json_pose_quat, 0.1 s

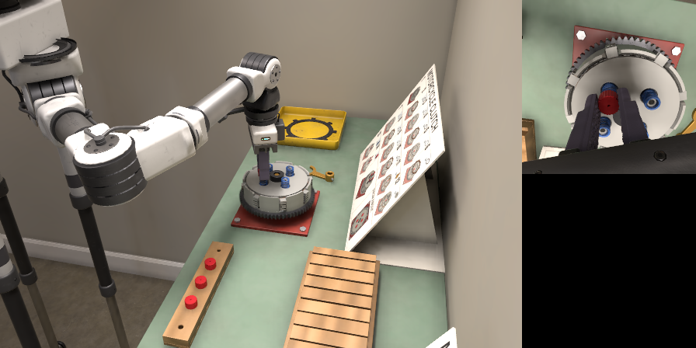R 649 84 115, 0 0 -100, -38 93 0, 20. Base. Camera 895 -813 685, -23 82 -53, 97 25 -3
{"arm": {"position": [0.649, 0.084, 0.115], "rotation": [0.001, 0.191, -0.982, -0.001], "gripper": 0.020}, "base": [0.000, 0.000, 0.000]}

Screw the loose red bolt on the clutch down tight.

{"arm": {"position": [0.651, 0.083, 0.115], "rotation": [0.000, -0.069, -0.998, -0.001], "gripper": 0.000}}
